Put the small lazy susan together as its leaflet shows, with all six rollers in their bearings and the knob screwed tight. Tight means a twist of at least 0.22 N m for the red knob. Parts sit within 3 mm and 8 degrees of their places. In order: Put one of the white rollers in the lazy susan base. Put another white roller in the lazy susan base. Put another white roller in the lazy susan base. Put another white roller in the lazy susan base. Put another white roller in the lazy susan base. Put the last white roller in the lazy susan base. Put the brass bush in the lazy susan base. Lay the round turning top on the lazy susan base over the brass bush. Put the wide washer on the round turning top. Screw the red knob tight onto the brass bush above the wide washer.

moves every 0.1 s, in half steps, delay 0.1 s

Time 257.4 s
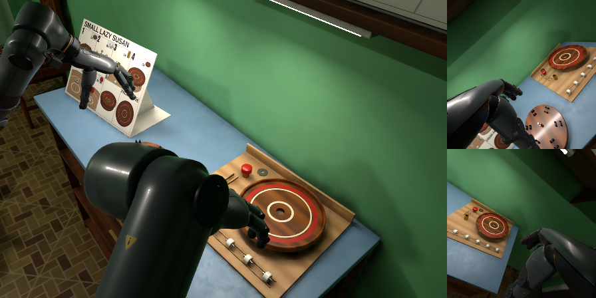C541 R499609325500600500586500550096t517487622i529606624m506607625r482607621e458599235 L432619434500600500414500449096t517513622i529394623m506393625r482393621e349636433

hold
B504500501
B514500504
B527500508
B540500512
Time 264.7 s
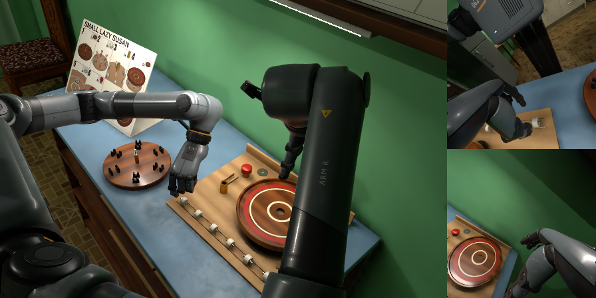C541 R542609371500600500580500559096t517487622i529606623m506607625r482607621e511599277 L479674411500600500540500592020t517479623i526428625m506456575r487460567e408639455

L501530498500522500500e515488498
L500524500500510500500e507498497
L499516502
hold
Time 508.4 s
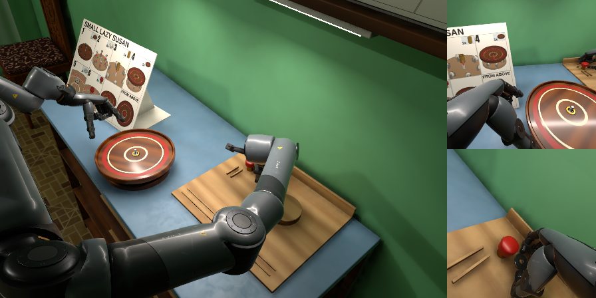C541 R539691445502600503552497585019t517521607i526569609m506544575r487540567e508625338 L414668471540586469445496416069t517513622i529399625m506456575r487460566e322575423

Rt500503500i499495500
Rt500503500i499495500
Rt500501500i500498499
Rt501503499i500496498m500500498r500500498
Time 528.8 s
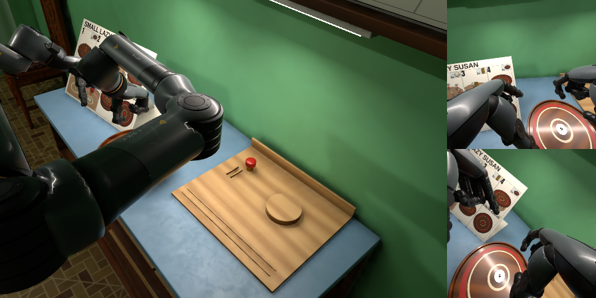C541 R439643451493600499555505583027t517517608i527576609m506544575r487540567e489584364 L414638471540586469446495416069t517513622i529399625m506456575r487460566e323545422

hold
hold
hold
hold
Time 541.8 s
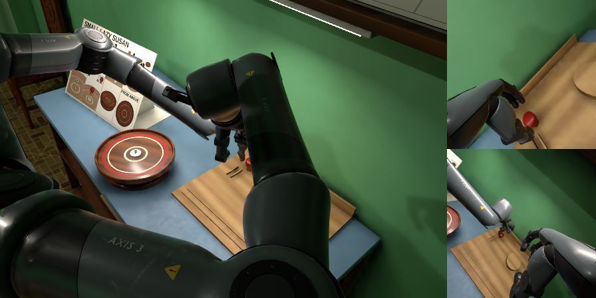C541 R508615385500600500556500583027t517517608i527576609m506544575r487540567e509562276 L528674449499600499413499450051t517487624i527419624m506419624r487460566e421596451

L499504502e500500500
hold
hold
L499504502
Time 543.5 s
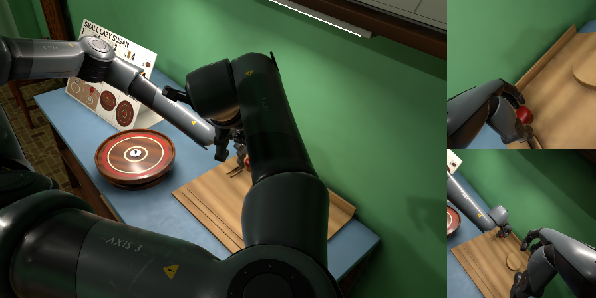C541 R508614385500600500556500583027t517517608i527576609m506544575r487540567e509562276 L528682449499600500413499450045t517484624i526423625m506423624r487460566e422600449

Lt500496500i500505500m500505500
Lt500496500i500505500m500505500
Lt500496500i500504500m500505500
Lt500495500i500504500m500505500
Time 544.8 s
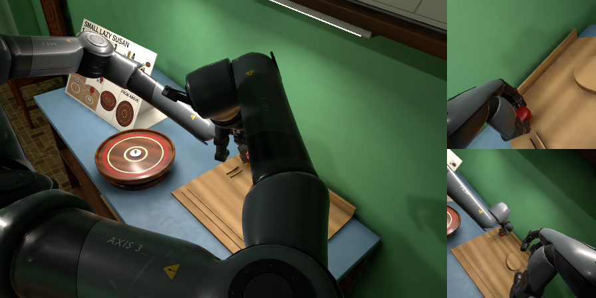C541 R508614385500600500556500583027t517517608i527576609m506544575r487540567e509562276 L528676449500600500413500450026t517474623i525432624m506432624r487460563e421597451

L444428498500492500500r500500497e450452542
L416454502500492500500e428468544
L399478503499492502500e418478541
L394492504499492502500t502485496r500499498e412482535
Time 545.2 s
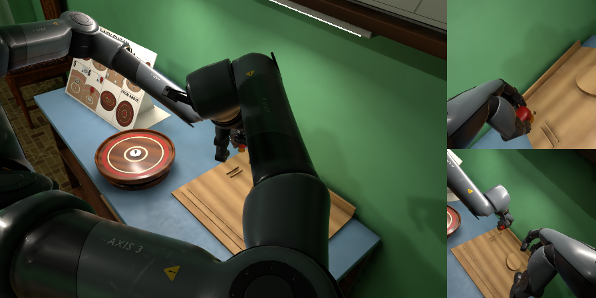C541 R508614385499600500556500583027t517517608i527576609m506544575r487540567e509562276 L517661449500600501416501446025t516474623i525432624m506433625r487460559e410589460

L390500502499492502500e409486528
L390500499499492502500e411480522
L388500498499492502500r500499499
L388500501499492502500
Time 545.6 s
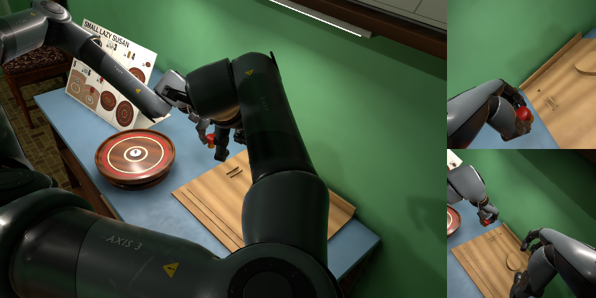C541 R508614385499600500555500583027t517517608i527576609m506544575r487540567e509562276 L494660450501600500419501441025t517474623i525432624m506433625r487459558e391585466

L390500502499492502500
L390500502499492502500
L390500499499492502500
L393502497499492502500
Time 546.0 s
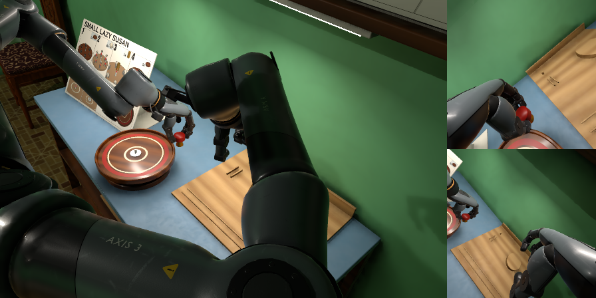C541 R508614385500600500555500583027t517517608i527576609m506544575r487540567e509562276 L470659450501600500423501436025t517474623i525432624m506433625r487458557e371580467

L412502497499494502500
L430504499499494502500
L441504501e464460482
L451506503501498503500e484448488
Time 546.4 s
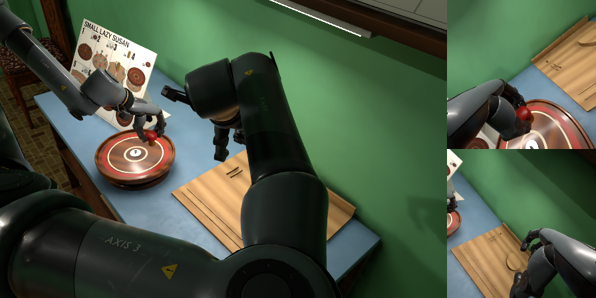C541 R508614385500600500556500583027t517517608i527576609m506544575r487540567e509562276 L451660450500600500427500432025t517474623i525432624m506433625r487458557e354574463

L463506503500496500500e498448492
L468510501e504458493
L469510500499498502500e501470494
L478514501499498502500e501488498
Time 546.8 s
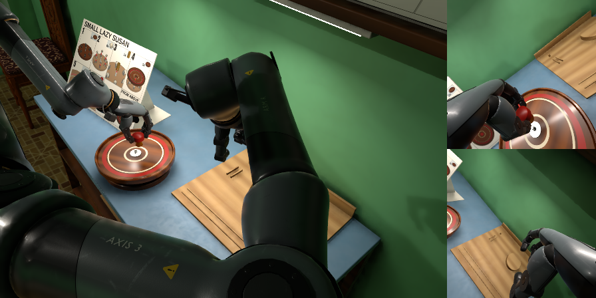C541 R508614385500600500556500583027t517517608i527576609m506544575r487540567e509562276 L442661450501600500428501431025t517474623i525432624m506433625r487458557e352563461

L490518501
L496514500
L500506500
hold
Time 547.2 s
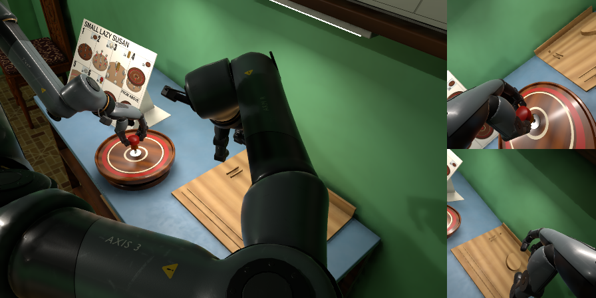C541 R508614385500600500556500583027t517517608i527576609m506544575r487540567e509562276 L439664451500600500429500430025t517474623i525432624m506433625r487458557e353562461

hold
L499500497502500501500
L499504497503500499500
L501510498e502510504
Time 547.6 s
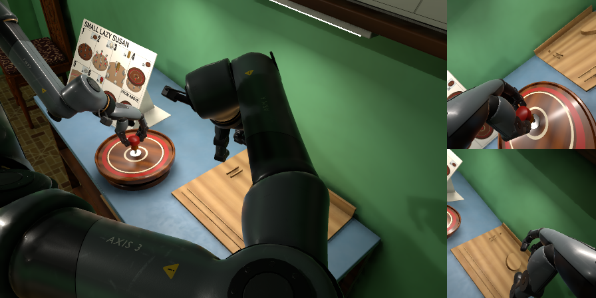C541 R508614385500600500556500583027t517517608i527576609m506544575r487540567e509562276 L439664450500600500429500430025t517474623i525432624m506433625r487458557e354562461

L500514500e501516503
L500514500t503486497m500508497r500499499e501516503
L500512500
hold
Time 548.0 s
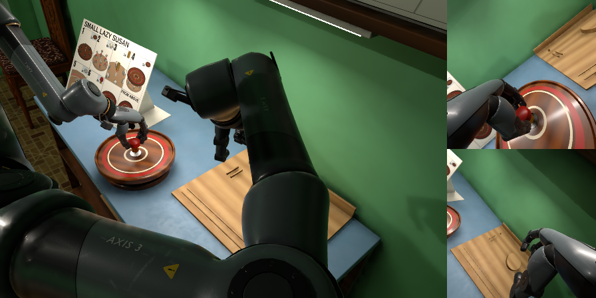C541 R508614385500600500556500583027t517517608i527576609m506544575r487540567e509562276 L439667450500600501429501430025t517474623i525432624m506433624r486457556e354566462

hold
L499500497
hold
Lt501483495i499509498m500509496
Lt502481495i499510498m500510496
Le509494501
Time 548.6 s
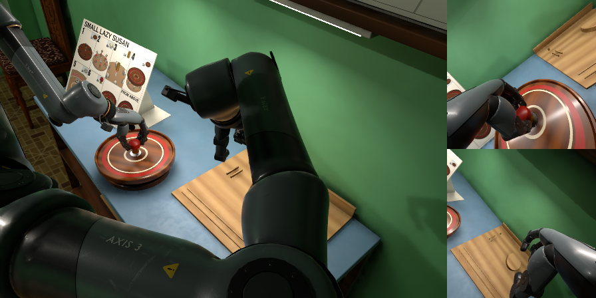C541 R508614385500600500556500583027t517517608i527576609m506544575r487540567e509562276 L439668451500600501429501430025t518474623i525432624m506433624r486457556e354566462

Lt502481495e515488502
Li499510497
L500500500497500501500
L500500500497510501500
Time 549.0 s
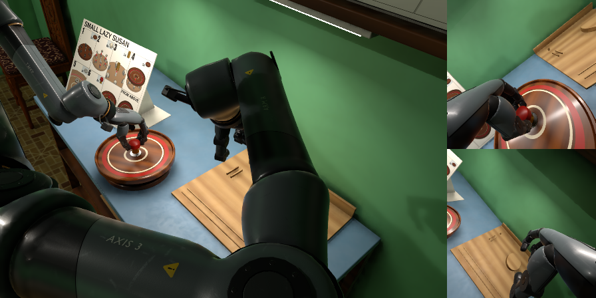C541 R508614385500600500556500583027t517517608i527576609m506544575r487540567e509562276 L439668451500600501429501430025t518474623i525432624m506433624r486457556e356564462

L498500499499524502500
L500500500500552500500
L500502500500584500500
L498502499500602500500
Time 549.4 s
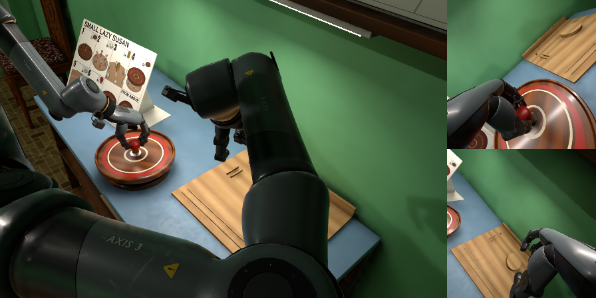C541 R508614385500600500555500583027t517517608i527576609m506544575r487540567e509562276 L439668451500600500412500453025t518474623i525432624m506433624r486457556e352563460

L498502499500606500500
L500500500498606499500e534480510
L500500500498608499500e548492518
L498500499501608503500e547516522
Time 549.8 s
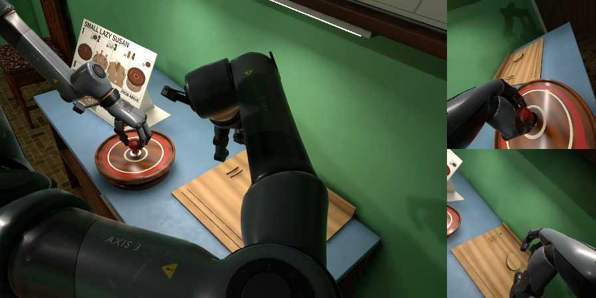C541 R508614385500600500556500583027t517517608i527576609m506544575r487540567e509562276 L439668451501600500405501530025t518474624i525432624m506434624r486457556e352559459

L498502499501608503500t501480494e552534526
L497502501499588502500
L497500501499558502500
L498502499500540500500
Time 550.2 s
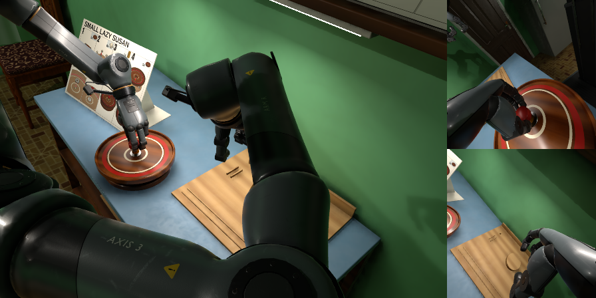C541 R508614385500600500556500583027t517517608i527576609m506544575r487540567e509562276 L439668451500600500447500585025t518474623i525432624m506433624r486457556e362564464

L498502499500536500500
L498500499499536502500
L498502499499536502500
L498502499500552500500
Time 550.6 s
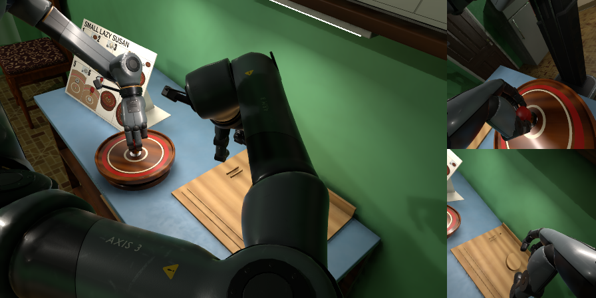C541 R508614385500600500556500583027t517517608i527576609m506544575r487540567e509562276 L439668451500600500472500596025t517474623i525432624m506433624r486457556e369565466

L498502499500582500500
L498502499502600501500
L498502499502606501500
L498502499502606501500
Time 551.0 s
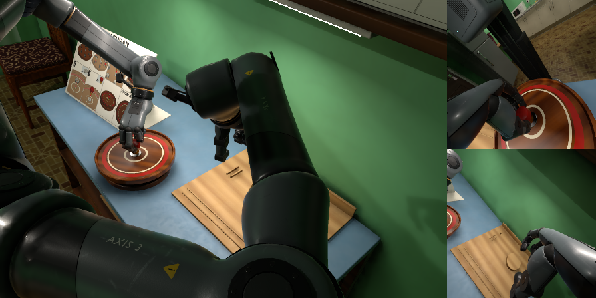C541 R508614385500600500556500583027t517517608i527576609m506544575r487540567e509562276 L439668451501600500533500594025t517474623i525433624m506433624r486457556e381567467

L498502499502608501500
L498502499500608500500e568486486
L500502500500606500500
L498502499502606501500
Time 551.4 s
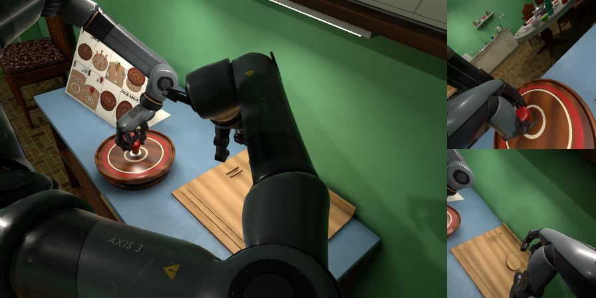C541 R508615385500600500556500583027t517517608i527576609m506544575r487540567e509562276 L439668451501600499591499541025t517475623i525433624m506434624r486457556e396566465

L498502499502608501500
L498502499502608501500
L498502499500606500500e524464484
L498502499500606500500
